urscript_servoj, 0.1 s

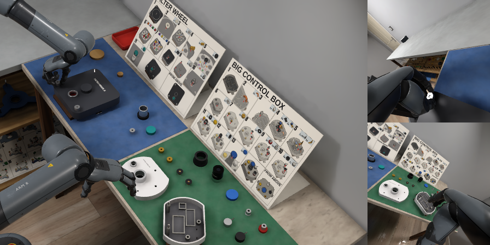R joints 77 120 -63 120 -78 60 -156, 465 -317 1096, 0 0 -100, 100 0 0, 96, tips 17 -13 122, 29 106 123, 6 107 125, -18 107 121. L joints -66 146 57 102 126 -97 -166, 443 329 929, 0 0 -100, 92 -40 1, 11, tips 17 -33 123, 25 -62 124, 6 -60 124, -14 -43 56. Torso joints 601. Base. Camera 291 -1117 2180, 30 64 -71, 93 -35 8
servoj([1.3439, 2.0977, -1.1050, 2.1003, -1.3687, 1.0523, -2.7166]) # right
rq_move(0) # right
set_thumb([0.017, -0.013, 0.122]) # right
set_index([0.029, 0.106, 0.123]) # right
set_middle([0.006, 0.107, 0.125]) # right
set_ring([-0.018, 0.107, 0.121]) # right
servoj([-1.1490, 2.5565, 0.9891, 1.7752, 2.1981, -1.6984, -2.8919]) # left
rq_move(225) # left
set_thumb([0.017, -0.033, 0.123]) # left
set_index([0.025, -0.062, 0.124]) # left
set_middle([0.006, -0.060, 0.124]) # left
set_ring([-0.014, -0.043, 0.056]) # left
set_torso([0.601])
set_base([0.000, 0.000, 0.0000])

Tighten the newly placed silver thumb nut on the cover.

servoj([1.3429, 2.0967, -1.1058, 2.0998, -1.3698, 1.0517, -2.7161]) # right
servoj([-1.1491, 2.5597, 0.9888, 1.7751, 2.1949, -1.6984, -2.8977]) # left
rq_move(255) # left
set_thumb([0.017, -0.042, 0.120]) # left
set_index([0.024, -0.055, 0.122]) # left
set_middle([0.006, -0.056, 0.122]) # left
set_ring([-0.013, -0.043, 0.056]) # left
set_base([0.000, 0.000, 0.0001])
